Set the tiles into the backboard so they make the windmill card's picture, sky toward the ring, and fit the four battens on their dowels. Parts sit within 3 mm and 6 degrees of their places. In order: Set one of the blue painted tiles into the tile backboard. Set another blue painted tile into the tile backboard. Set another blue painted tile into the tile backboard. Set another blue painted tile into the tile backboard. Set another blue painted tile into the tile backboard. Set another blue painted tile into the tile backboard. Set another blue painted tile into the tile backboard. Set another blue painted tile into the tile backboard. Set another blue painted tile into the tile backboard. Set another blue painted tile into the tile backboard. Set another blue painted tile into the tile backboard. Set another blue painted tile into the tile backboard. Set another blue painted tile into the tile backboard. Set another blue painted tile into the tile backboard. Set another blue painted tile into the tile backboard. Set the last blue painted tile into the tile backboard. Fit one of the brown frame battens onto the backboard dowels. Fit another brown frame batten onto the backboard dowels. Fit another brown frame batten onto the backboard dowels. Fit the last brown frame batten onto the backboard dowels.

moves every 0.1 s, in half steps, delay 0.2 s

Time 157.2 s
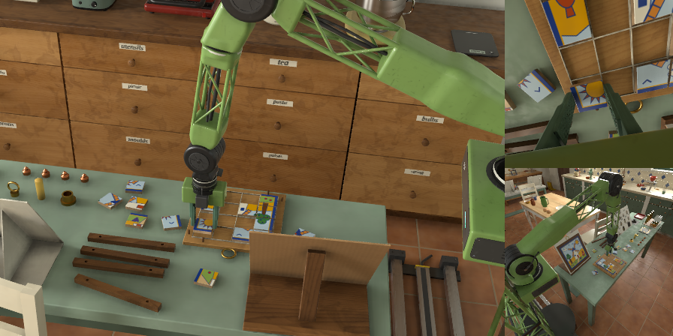C536 R485813601498600501599502487049e511636594

R502516501
R502510501
R500506500500500500515
R499502497500500500510
hold
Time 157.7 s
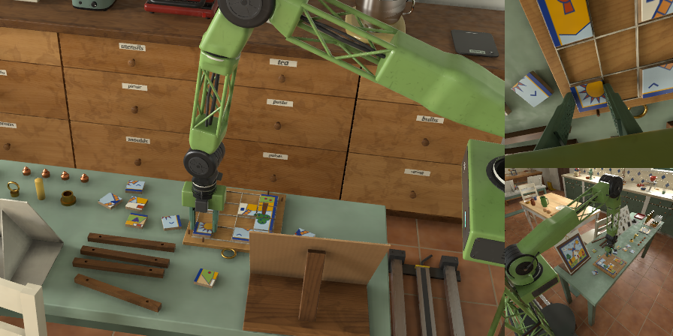C536 R485817601498600501599502487049e510640595

R500500500
hold
hold
hold
R500494500
R500486500
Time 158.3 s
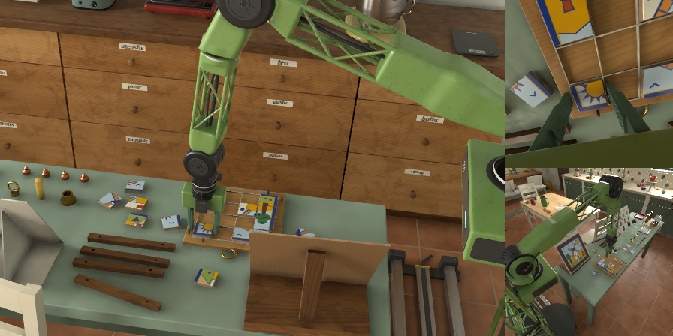C536 R485817601498600501599502487059e510640594

R493476503500496500500
R480474508500490500500
R451482520500476500500
R425494529500464500500
R415504534500458500500
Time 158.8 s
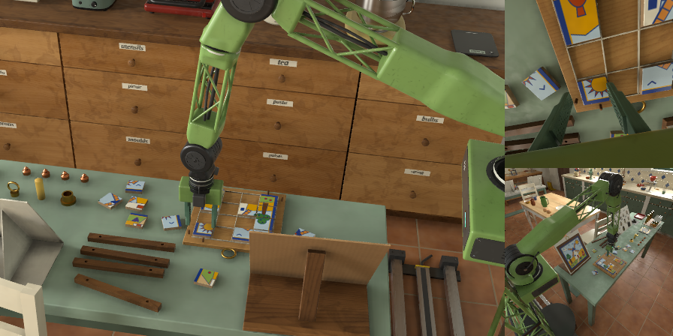C536 R480812603498600501600502496059e511636595

R420510533500460500500
R441508523500472500500
R467508514502484501500
R487504506
R494502501
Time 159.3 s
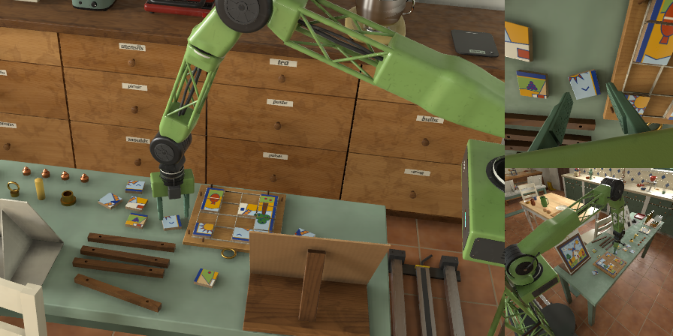C536 R463813610498600500597502526059e509644597

hold
hold
hold
R500510500500502500500
R502520501500504500500
R502526501
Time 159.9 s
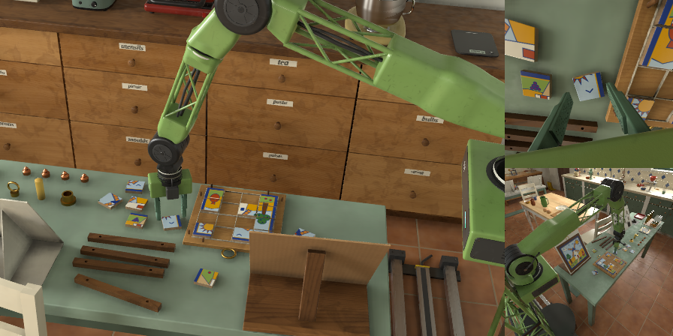C536 R462814610498600501597502526059e509645597

R501524503500502500500
R500518500
R500510500
hold
R500500500500500500486
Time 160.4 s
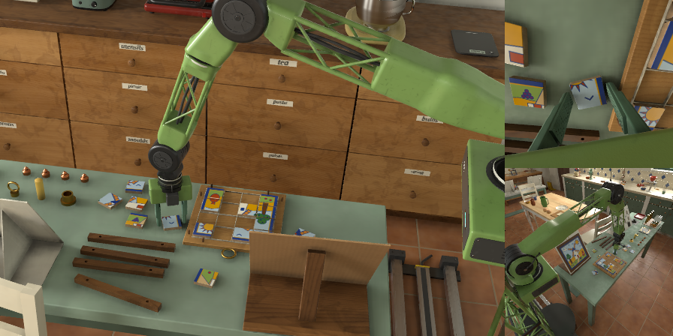C536 R462820610498600501597502524059e507649597

hold
hold
hold
R500498500
R500488500500500500494
R498478499
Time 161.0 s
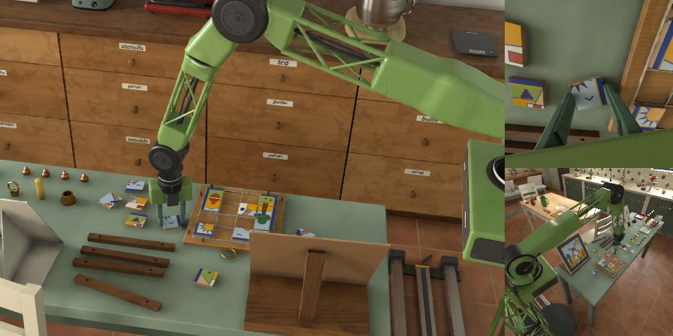C536 R462820610498600501597502524049e507649597

R498466499
R500462500
R501466503
R499476502
R500490500
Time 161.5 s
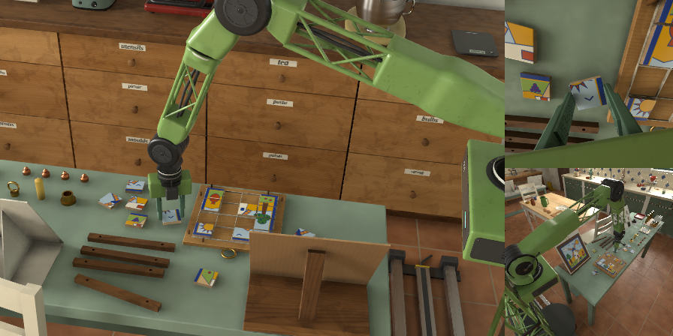C536 R462812610498600501597502524049e510642597

hold
hold
hold
R503500499500494500500
R506500499500484500500
R512500501500464500500
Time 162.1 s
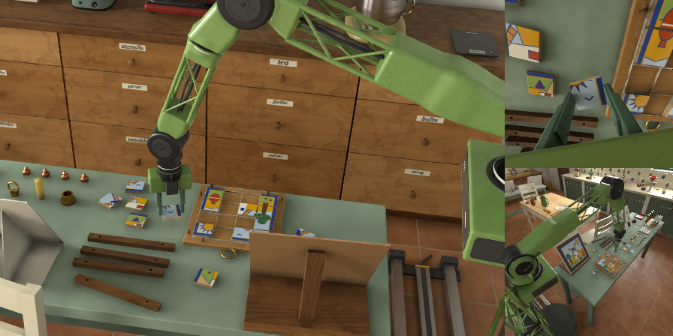C536 R462810610498600501597502524049e510641597

R519500501500442500500
R523500501500428500500
R525498502500424500500
R525498502498422499500
R524498504498422499500
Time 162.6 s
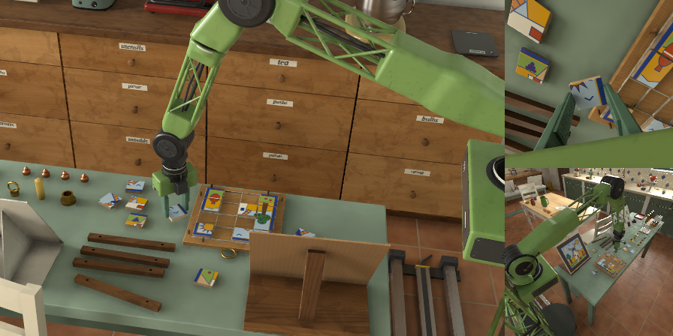C536 R466810610497600500575502566049e511639598

R524498504500422500500
R526498505500420500500
R526500505500420500500
R524500504500422500500
R525500502500422500500
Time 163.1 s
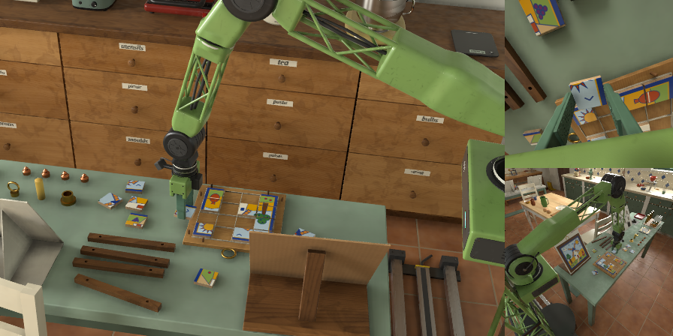C536 R474810611499600498511502599049e513637600

R525500502500420500500
R525502502501420498500
R525500502501420498500
R526500501500422500500
R525502502500422500500
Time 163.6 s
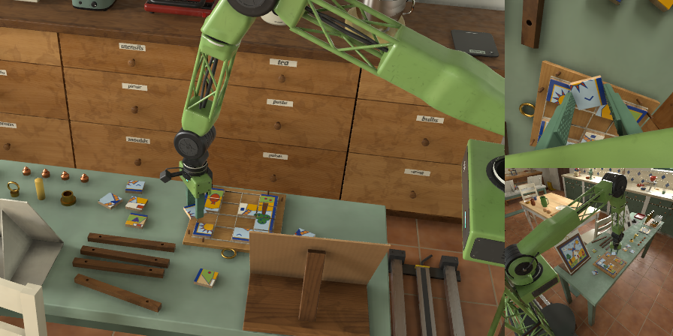C536 R481810612501600498441502580049e514635602

R522506503500424500500
R522510503500428500500
R517510504500444500500
R509506501500466500500
R503504499500486500500
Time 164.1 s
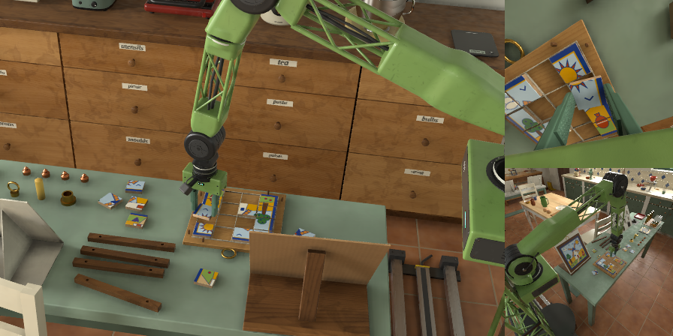C536 R487812613502600499403502524049e514636604

R503502499500496500500
R500502500
hold
hold
R500502500
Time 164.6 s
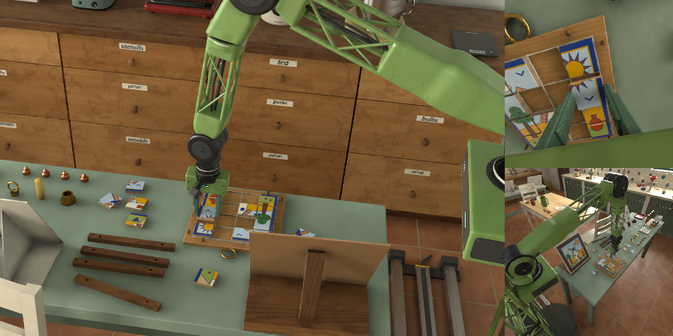C536 R488813613502600499401502513049e514636604

R502506501
R502512501
R502518501
R500518500
R500514500
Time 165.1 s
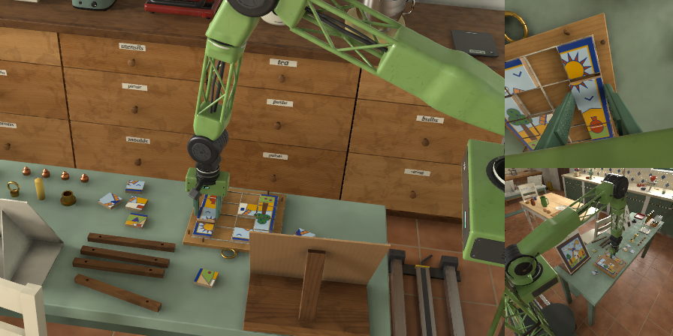C536 R488815613502600499401502513049e513638604

R500506500500500500515
R500502500500500500510
hold
hold
hold
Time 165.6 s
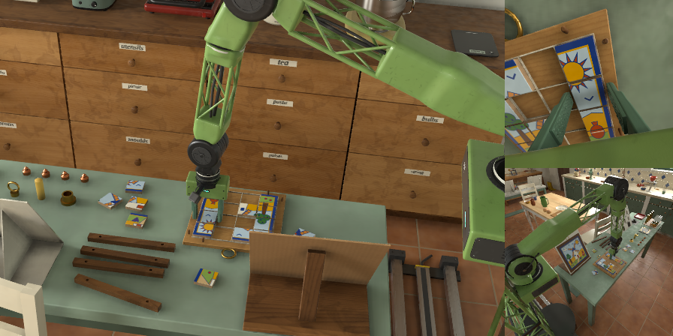C536 R488817613502600499401502513059e513640604

hold
R499494502
R499486502
R493476503
R481472504500502500500
R453478512500508500500
R426488520500514500500
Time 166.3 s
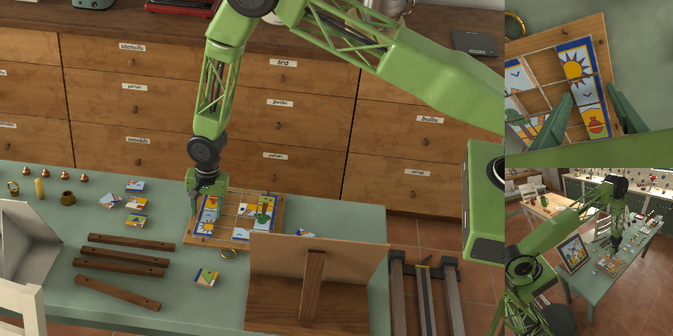C536 R486812614502600499401502514059e514636604

R406496526500516500500
R395500528500518500500
R387502528500520500500
R387502528500520500500
R387502528501520503500
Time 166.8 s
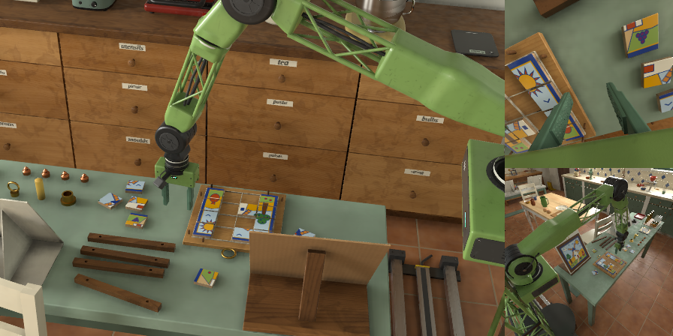C536 R461811620503600498404503529059e511644604

R387502528501520503500
R385504529501520503500
R385506529500520500500
R396508526500518500500
R413514522501516503500
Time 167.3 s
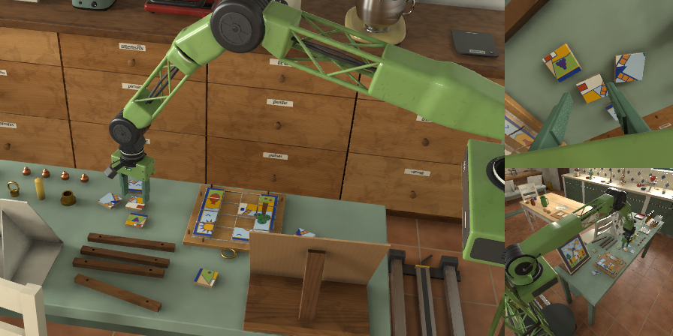C536 R431811628503600498412503547059e506664604

R445512514501510503500
R471506507501506503500
R489504502
R497504501
hold
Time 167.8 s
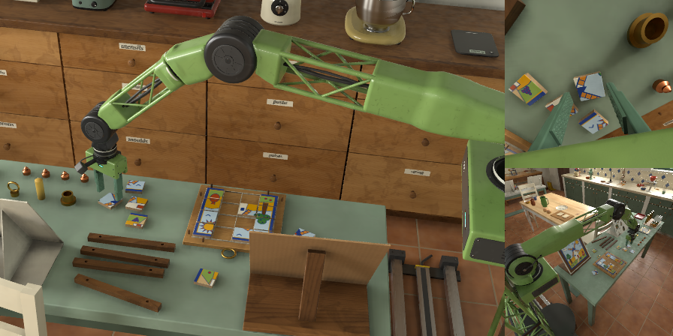C536 R417813632501600498416502554059e504678604

hold
hold
R499510502
R501518503500502500500
R501524503
R500524500
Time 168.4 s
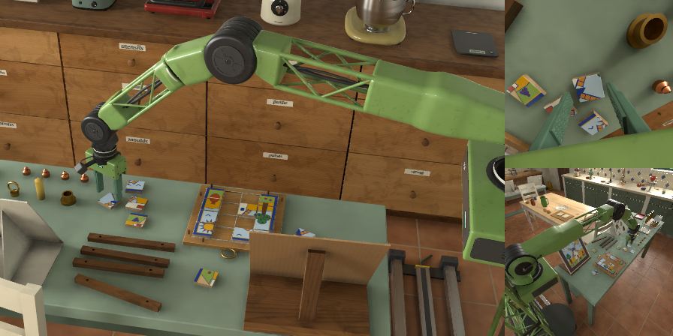C536 R417815632501600498416502554059e503680604

R500518500
R500508500
R500502500
R500502500500500500486
hold
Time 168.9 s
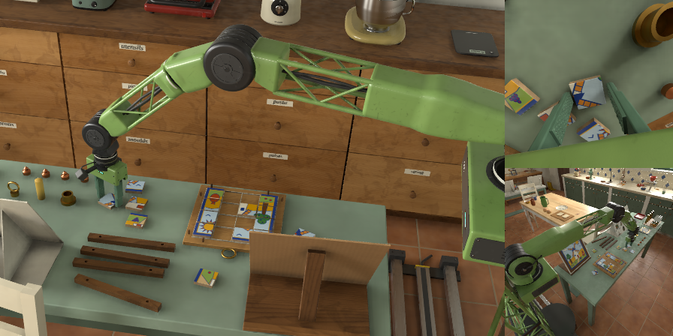C536 R417819632501600498416502555059e503683604

hold
hold
R500498500
R500488500500500500494
R498476499
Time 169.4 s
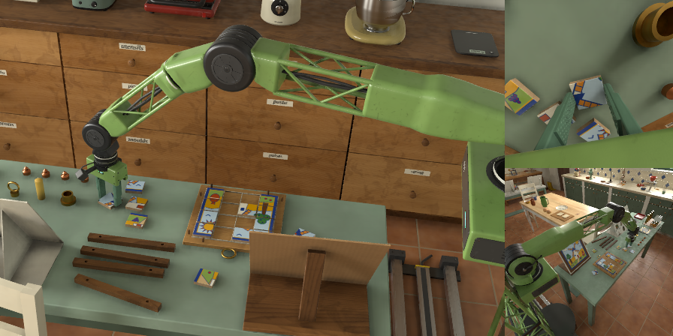C536 R417819632501600498416502555049e503683604

R498464499
R500458500
R500466500
R500480500
hold
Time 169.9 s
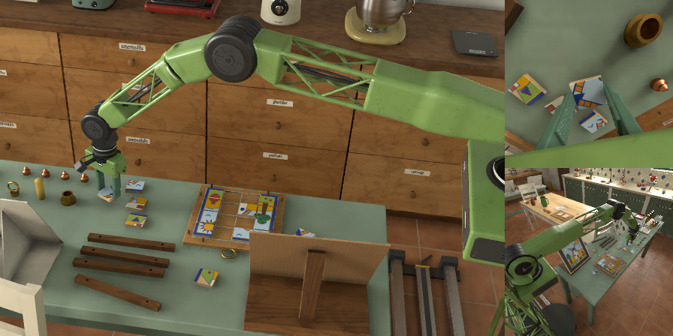C536 R417811632501600498416502555049e504676604

hold
hold
R500500500
R503498499500502500500
R507498497500506500500
R518500495500514500500
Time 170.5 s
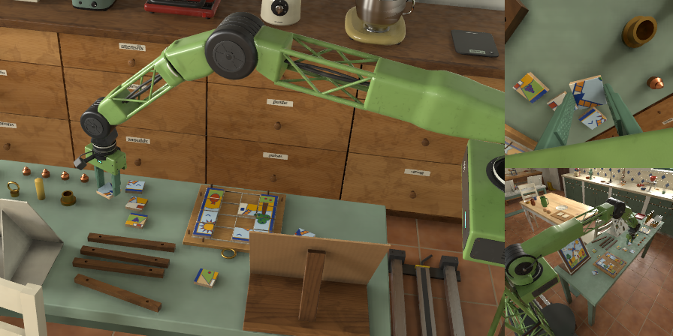C536 R417810632501600498417502555049e504675604

R544500491500536500500
R575500485500558500500
R595498480500572500500
R607500477499580497500
R608500476499582497500
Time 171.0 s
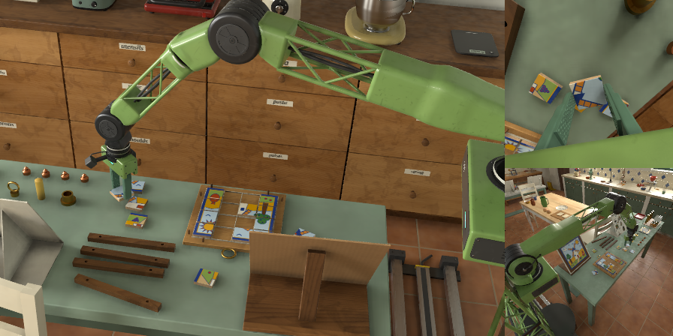C536 R432810629499600498445501583049e507661604

R608498476498584499500
R606496475498584499500
R605498476499584497500
R605498476499584497500
R606500475498584499500
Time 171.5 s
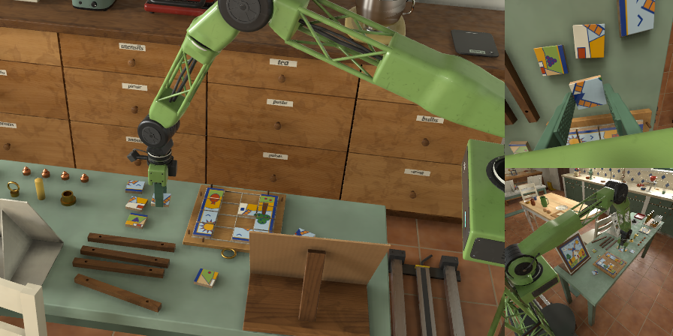C536 R460810622498600498520502598049e512644605

R609500474498584499500
R604498474500584500500
R602498474501582498500
R602500474499582497500
R602502474498582499500
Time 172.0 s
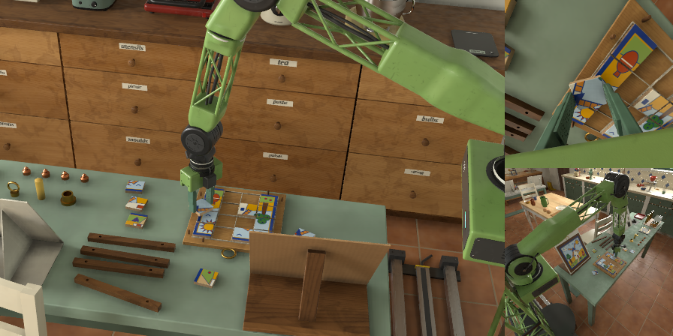C536 R488810615497600500583503555049e516633606

R587504478500570500500
R568508485501554498500
R554510491499546497500
R543508493498534499500
R529506493500522500500
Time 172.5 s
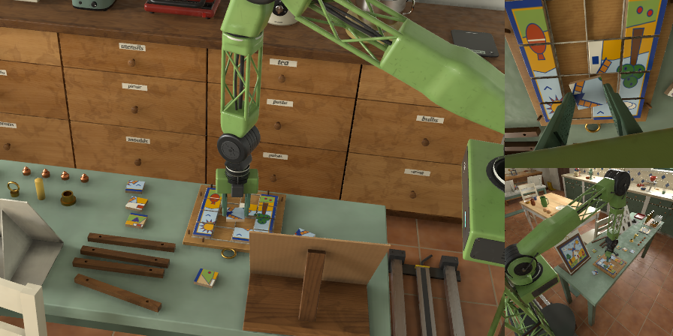C536 R509811611498600501600502498049e517631607

R513506494
R504506498500504500500
hold
hold
hold
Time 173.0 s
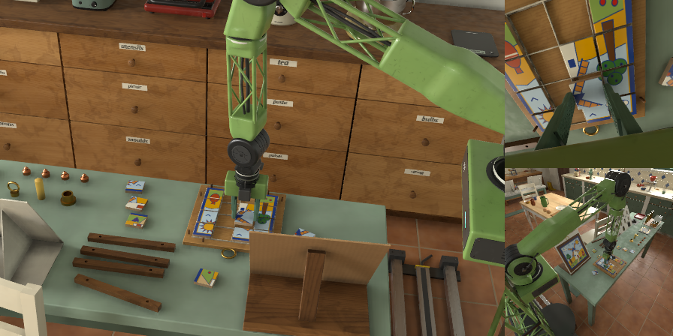C536 R513813610498600502599502487049e517633608

R502502501
R503506499
R503510499
R500512500
R499510502
R500506500
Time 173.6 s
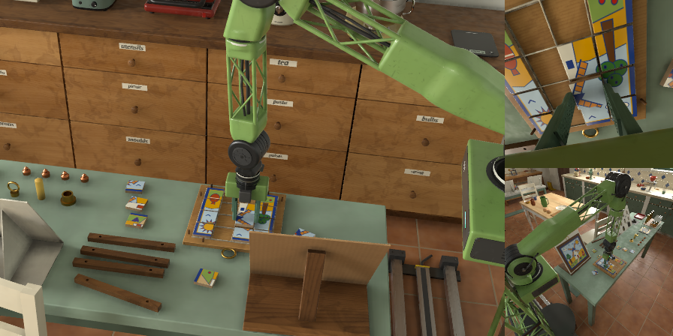C536 R513815610498600502599502487049e516634608

hold
R500502500500500500514
R500502500500500500505
hold
hold
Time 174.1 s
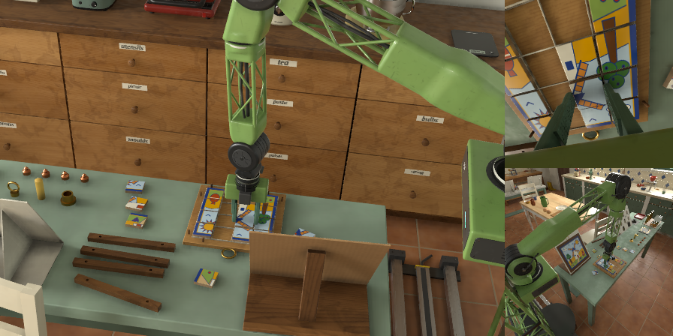C536 R513815610498600502599502487055e516635609

hold
hold
R500494500
R499488502
R493482503
R481480504500500500505
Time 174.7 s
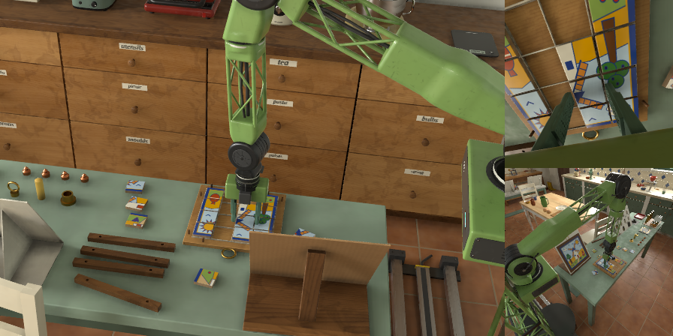C536 R513814610498600502599502487054e517634608

R449484512500502500500
R418492522500504500500
R395498528500506500500
R382498532500506500500
R375498532500506500500
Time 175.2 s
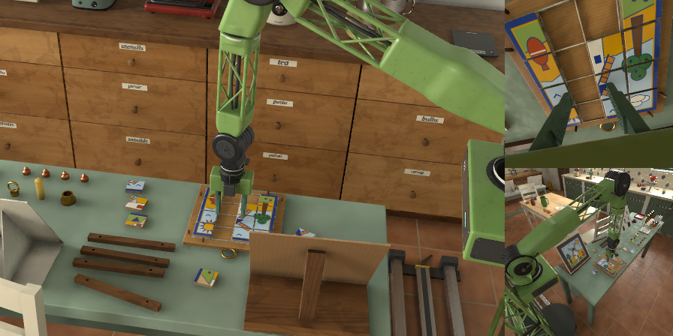C536 R497811614498600501599502484059e517633607

R372500533500506500500
R372502533502506501500
R373502531501506503500
R372504533501504503500
R377508533499504502500
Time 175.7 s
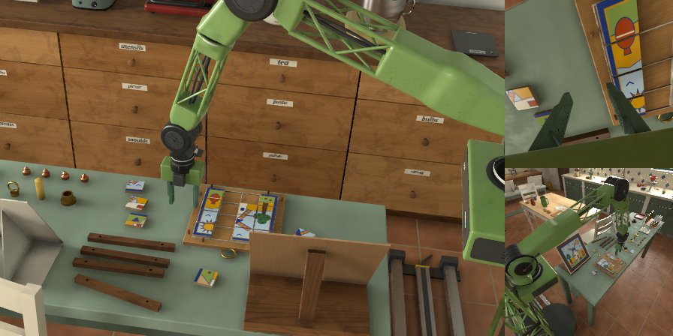C536 R463811623499600501598502479059e512643606

R390512528499506502500
R409514521502506501500
R441512513
R468510508
R489504505
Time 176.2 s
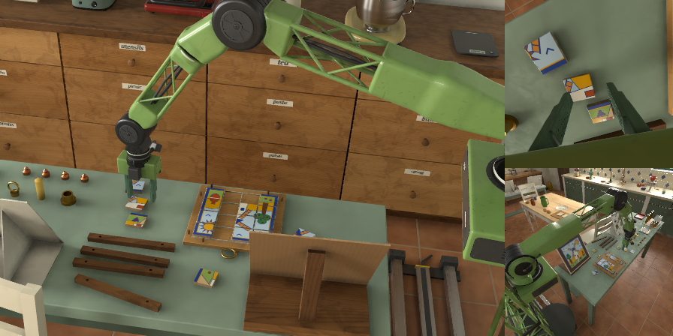C536 R437814629499600501597501475059e507660605

R496502502
hold
hold
hold
R502510501
R502520504499502502500
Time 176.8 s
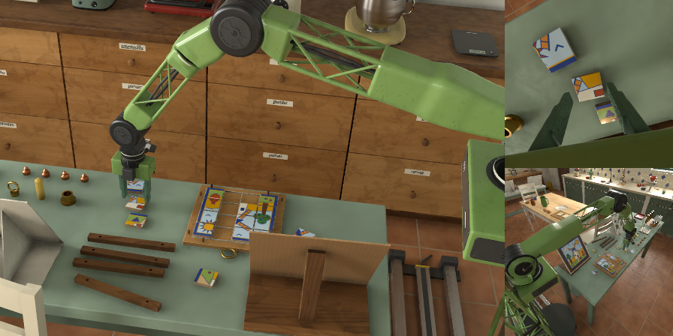C536 R435814630498600502597502475059e507662605

R501526503
R500524500
R501516498
R500508500
hold
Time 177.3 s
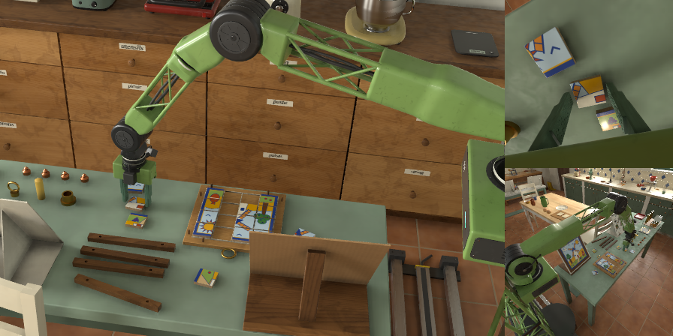C536 R436819630498600501597502474059e506666606

hold
R500500500500500500486
hold
hold
hold
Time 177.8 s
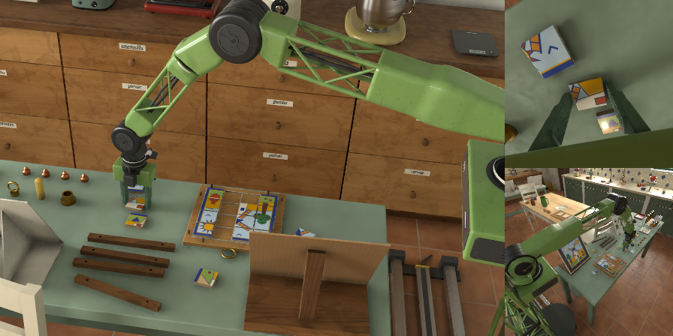C536 R436820630498600501597503474052e506666606

R500498500
R500488500500500500494
R502476501
R502464501
R502458501
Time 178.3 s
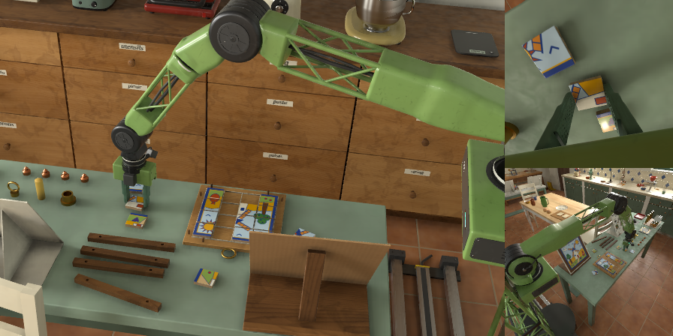C536 R436818630498600501597503474049e506664606

R500466500
R500476500
hold
hold
R500500500
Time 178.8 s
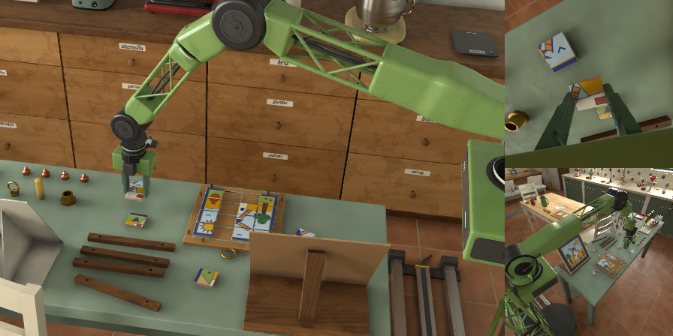C536 R436810630498600501597503474049e508658606

hold
hold
R507500500500494500500
R520500499500484500500
R551500496500464500500
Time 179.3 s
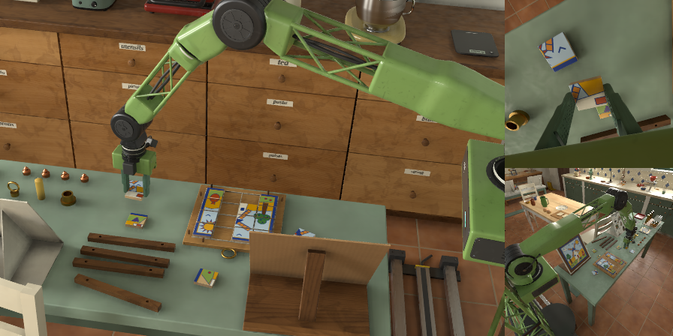C536 R436810630498600501597502476049e508657606

R579502493501442498500
R598500493500428500500
R604500492500424500500
R608498490499422497500
R609498489499420497500
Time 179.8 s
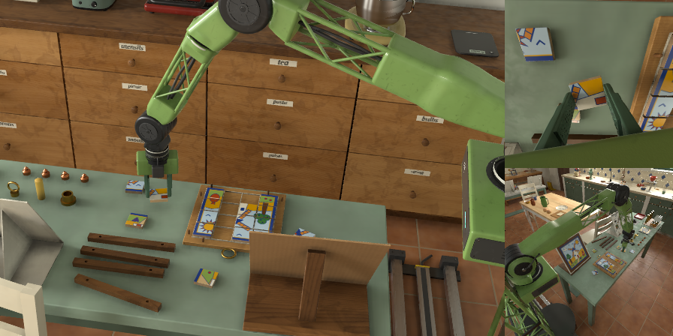C536 R457810628496600500596503528049e512646609

R608498490501420498500
R607500492500422500500
R602500491498424499500
R601504493499426497500
R598510493501430498500
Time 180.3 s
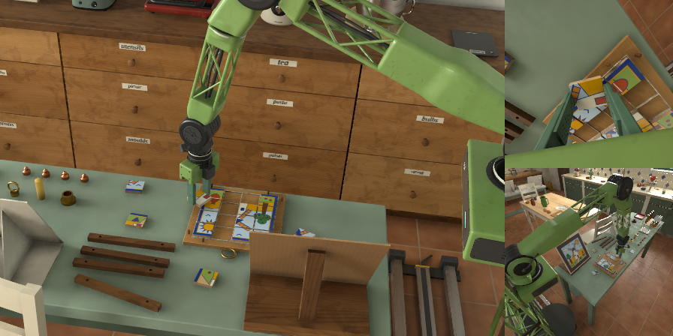C536 R486810625497600498552503586049e518635613

R574510494501446498500
R541508496498470499500
R516504498498488499500
R504504501500496500500
R500502500
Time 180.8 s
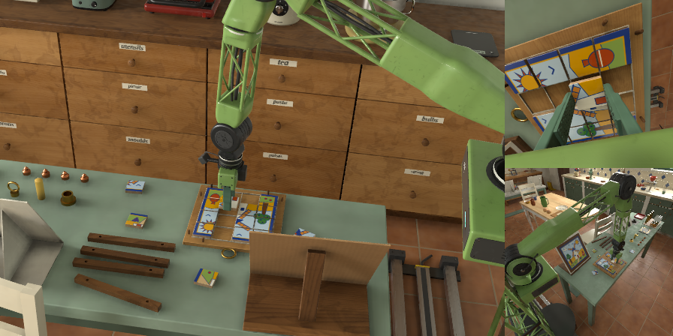C536 R503812624499600498514503599049e520634617

hold
hold
R498506499
R498514499
R498520499
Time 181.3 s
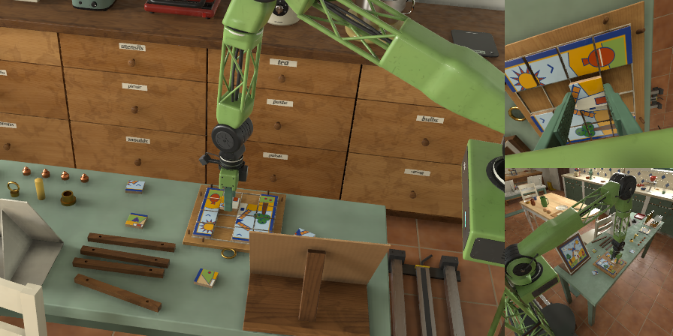C536 R503813624499600498513502599049e520635617

R498520499
R500514500
R500506500500500500515
R500502500500500500510
hold
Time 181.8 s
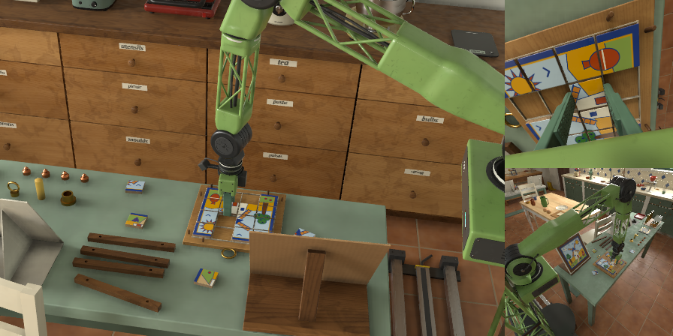C536 R502817624499600498513502599049e519638617

hold
hold
R500498500
hold
hold
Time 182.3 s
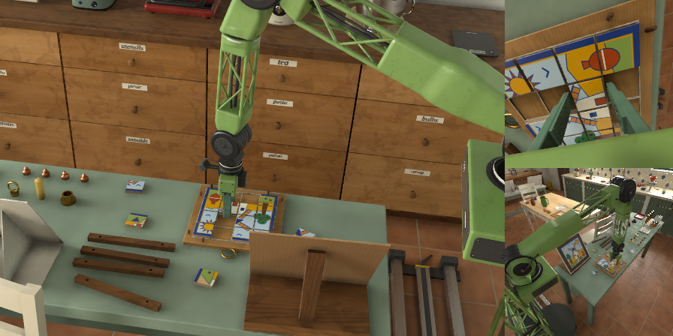C536 R502817624499600498513502599059e519639617

hold
R500492500
R500484500
R493476503
R481474507
R456478516
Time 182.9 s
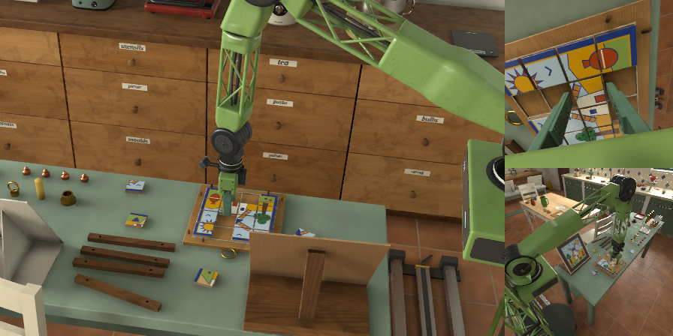C536 R502814624499600498513502599059e519636617

R430486525
R405494535
R391498538
R385500539
R382504539
